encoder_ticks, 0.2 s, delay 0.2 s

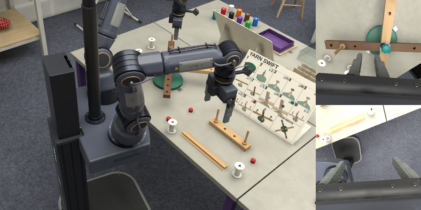R joints -3 -12 -14 91 -23 96 -15, 289 -398 414, 0 0 -100, 0 -100 0, 110. L joints 0 29 -8 77 -17 71 -35, 524 317 250, 0 0 -100, -54 -84 0, 28. Torso joints 594. Base. Camera -362 -1152 1260, 36 66 -66, 90 -43 7
2017,1907,1885,3086,1788,3142,1879,110,2053,2380,1954,2928,1857,2860,1647,28,594,0,0,2048

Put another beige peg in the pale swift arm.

2017,1906,1885,3086,1788,3142,1879,110,1993,2390,1962,2972,1848,2832,1728,28,594,0,0,2048
